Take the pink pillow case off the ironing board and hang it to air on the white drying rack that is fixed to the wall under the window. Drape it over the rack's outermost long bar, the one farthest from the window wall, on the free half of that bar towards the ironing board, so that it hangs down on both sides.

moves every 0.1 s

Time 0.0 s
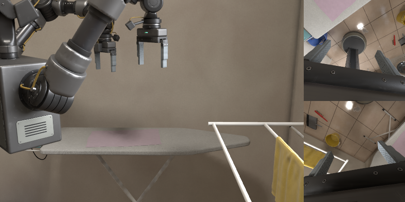C513 R500538549500600500433500574110e480471488 L448553632500600500567500426110e384482635

hold
hold
R500501501500498500500
R501502503500494500500
R501504506501490499500
R502506509501486499500e507505504
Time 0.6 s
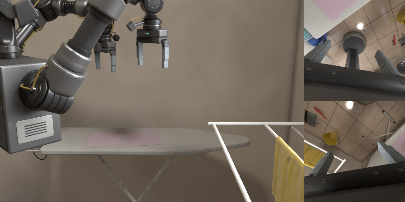C513 R501539551501600501427500568110e481471488 L448553632500600500567500426110e384482635

R502508512502483498500e509507506
R503510514502479498500e511508508
R504511516502475498500e511508508
R504512518502471497500e513509509
R503514522503467497500e514511510
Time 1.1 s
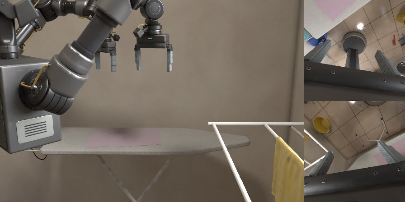C513 R502544558503600504406502535110e486474492 L448553632500600500567500426110e384482635

R502515524504464496500e515513510
R502516526504462496500e516515511
R502516528505460495500e516516512
R501517530505458494500e517518513
R500518531506456493500e518520512
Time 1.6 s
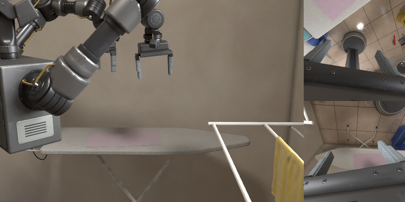C513 R503551571505599514405509471110e493481497 L448553632500600500567500426110e384482635

R499518533506454492500e519521512
R498518534507453491500e519522512
R497517535508453489500e519524512
R497516535509453488500e518526510
R496514534510454487500e517526509
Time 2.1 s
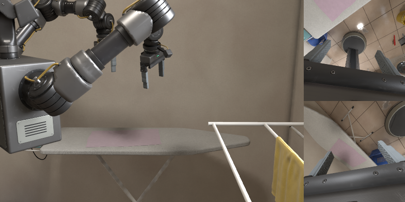C513 R502560587505595530454528416110e501492504 L448554632500600500567500426110e384482635

R496513533510455486500e517527509
R495512533511457485500e517528509
R495511532511458483500e516529509
R496509532512459482500e515529507
R497507530512461481500e514529506
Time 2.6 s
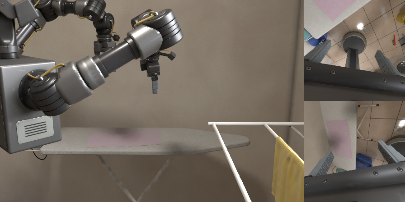C513 R501565603502588548526546415110e509505508 L448553632500600500567500426110e384482635

R498506528512465480500e513529505
R499505525512468480500e512529505
R499504523512470479500e511529504
R501502521511473479500e510527503
R502502520511475479500e509527502
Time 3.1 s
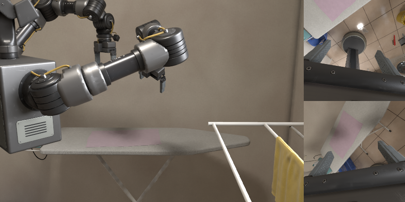C513 R500567614501577564577540450110e514518511 L448553632500600500567500426110e384482635

R503501518510478480500e508526502
R504501515509480481500e507524500
R504500513508483482500e506521499
R505500511507486483500e505519499
R505500509506488484500e504518500
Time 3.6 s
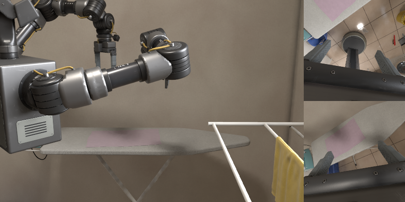C513 R503567621503568574596518479110e517528511 L448553632500600500567500426110e384482635

R505500507505490486500e503516501
R504500506505492488500e503514499
R504500505504494490500e502511500
R503501504503495492500e502510499
R502500503502497495500
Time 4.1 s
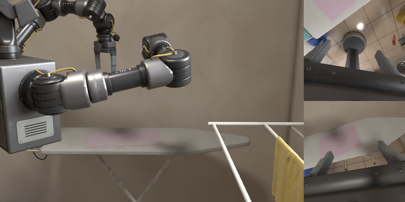C513 R505567623505562578600502492110e518534511 L448553632500600500567500426110e384482635

R501500502501498497500
hold
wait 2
R499501499 L500501500
R500505499e500506500 L500505500e500506500
R500512500e500513500 L500512500e500512500
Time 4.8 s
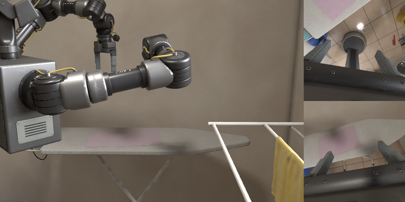C513 R505568623506562579600500493110e519536511 L448554632500600500567500426110e384483635

R500519500e500520500 L499519500e500519500
R500524501e500524500 L500525500e500523501
R500530500e501528499 L500530500e500527504
R500528500e501527500 L500528500e501526503
R500524500e500524500 L500523500e500524501
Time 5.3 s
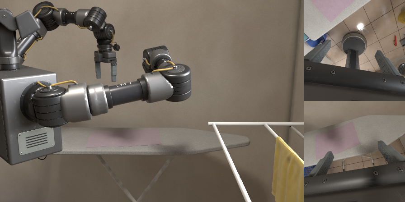C513 R505580623506562578600500493110e519547511 L448566632500600500567500426110e384494636

R499521500e500522500 L500521500e500522499
R499523500e500523500 L499522499e500523500
R499522500e500523500 L499522500e500522500
R500523500e500523500 L500523500e500523500
R500523500e500523500 L500524501e500523500
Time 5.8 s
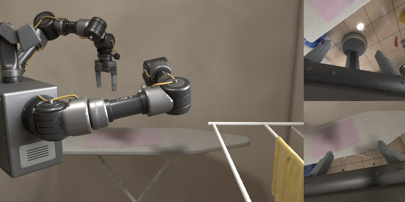C513 R505590623506562579600500493110e519558511 L448576632500600500567500426110e384504636

R500522500e500523499 L500522500e500523499
R500522500e500523500 L500523500e500523500
R500522500e500523500 L500522499e500523499
R499524500e500524500 L499524500e500524500
R500524500e500524500 L499523500e500524499
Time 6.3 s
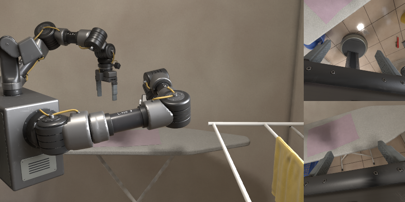C513 R505601623506562579600500493110e519569511 L448587632500600500567500426110e384515636

R500524500e500524500 L500523500e500524499
R500520500e500522500 L500520500e500522498
R500515499e499517500 L500516500e500518496
R499508499 Le499511497
hold
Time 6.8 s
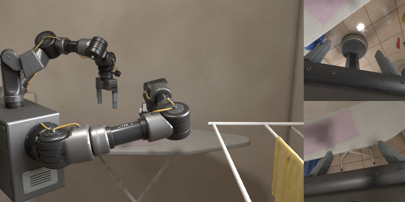C513 R505610623506562578600500493110e519578511 L448596632500600500567500426110e384525635

hold
R500500500
hold
L500501500
R500501502500500500460
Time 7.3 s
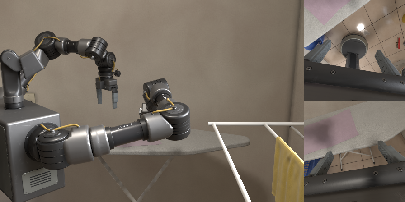C513 R505610623506562579600500493110e519578511 L448596632500600500567500426110e384525635

R498503507500500500460
R497507514500500500460
R495512525500500500470
R494517536
R492521546
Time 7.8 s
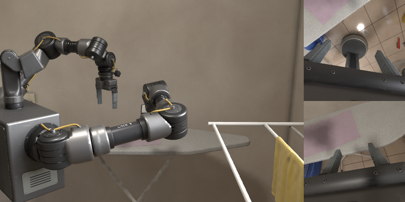C513 R503614632506562578600500493066e516580519 L448596632500600500567500426110e384525635

R491524551
R490524554
R490526554
R490526553
R491529551
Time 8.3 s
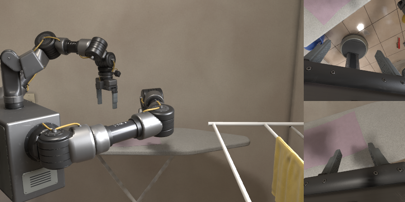C513 R499625656505562578600500493066e506586541 L447596632500600500567500426110e384525635

R491531551
R491532548
R492531543
R493526535
R496519526
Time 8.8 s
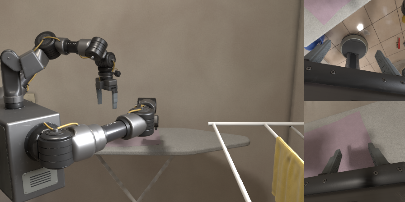C513 R495640678505562578600500493066e488594561 L447596632500600500567500426110e384525635

R497511517
R499505508
hold
hold
hold
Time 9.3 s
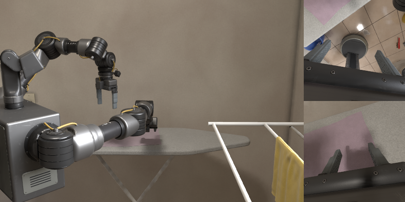C513 R495643682506562578600500493066e482595566 L447596632500600500567500426110e384525635

R501504500
R500510501
R500518502
R500522503
R500524503
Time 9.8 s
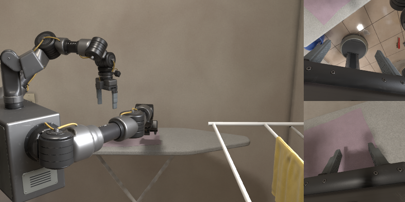C513 R495648683506562578600500493066e480598567 L447596632500600500567500426110e384525635

R500523503
R501518502
R500514500
R501508500
R500506499500500500460
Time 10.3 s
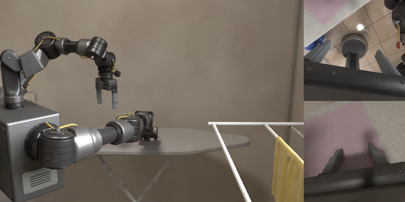C513 R495656684506561579600500493066e476603569 L447596632500600500567500426110e384525635

R500506499500500500490
R500507500500500500490
R500507499499500500490
R501507499499500500490
R501507499498500500490
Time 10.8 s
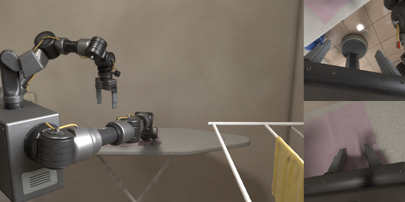C513 R495656684506560579600500493045e476604569 L447596631500600500567500426110e384525635

R501507499498500500490
R501507500498500500490
R501507499499500500490
R501507499499500500490
R501507499498500500490
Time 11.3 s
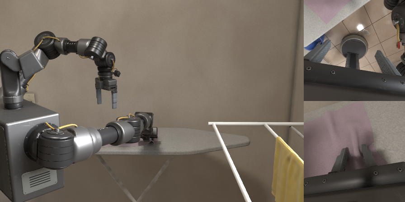C513 R495656684506560580600500493036e477604568 L447596632500600500567500426110e384525635

R501507499498500500490
R500507499498500500490
R500507499499501501490
R500507499498501501490
R501507499498500500490
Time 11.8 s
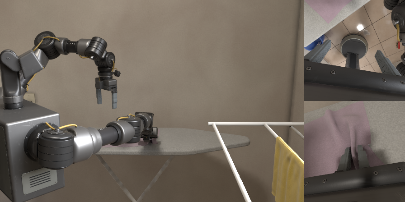C513 R495656684506560580600500493017e476604569 L447596632500600500567500426110e384525635

R500507499498500500492
R500507499499500500493
hold
hold
hold
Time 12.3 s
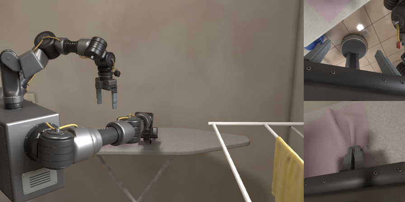C513 R495656684506560580600500493004e477604568 L447596631500600500567500426110e384525635

hold
R500504499 L501498501
R500500499e495493503 L501494501e500493500
R501494499e495487503 L501488501e500487500
R500486499e495481503 L501482500e500481501
R500478499499500500495e498477501 L500478499e500478501
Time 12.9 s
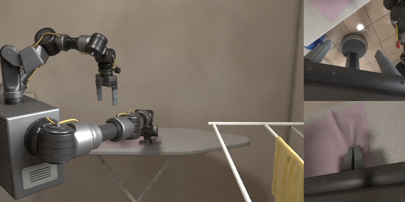C513 R495653684506561579600500493003e476600569 L448591632500600500567500426110e384520635

R499472499e500473500 L500473499e500475499
R500467499e502471500 L500469500e500473496
R500471500e502473499 L500471500e500474497
R500474500e501475500 L500474500e500476499
R500477500e500477500 L499477499e500477500
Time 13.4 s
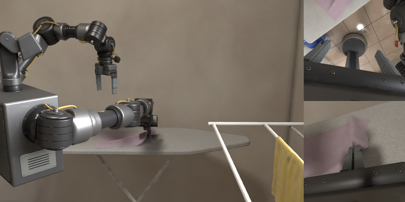C513 R495640684506562578600500493002e476588569 L448578632500600500567500426110e384509634

R500477500e500478500 L499478500e500477501
R500477500e501477500 L500477500e500476500
R500477500e500477500 L500477500e500477501
R500477500e500477500 L500477500e500477500
R500479500e500479500 L500478500e500478501
